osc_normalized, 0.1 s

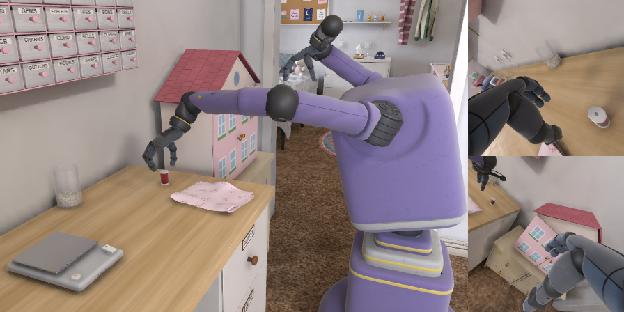R 414 9 303, 0 0 -100, 100 0 0, 83, tips 17 -11 104, 26 92 107, 7 92 107. L 717 469 94, 0 1 -100, -56 -83 -1, 48, tips 17 -9 106, 26 -72 106, 7 -72 106. Camera 109 1411 507, 35 -88 -33, -93 -37 -1

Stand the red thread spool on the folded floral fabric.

[0.000, 0.000, 0.000, 0.000, 0.000, 0.000, -1.00, 0.000, 0.000, 0.000, 0.000, 0.000, 0.000, 0.000, 0.000, 0.000, 0.026, -0.042, -0.004, 0.000, 0.000, -0.112, -0.17, 0.000, 0.000, 0.000, 0.000, 0.000, 0.000, 0.000, 0.000, 0.000]
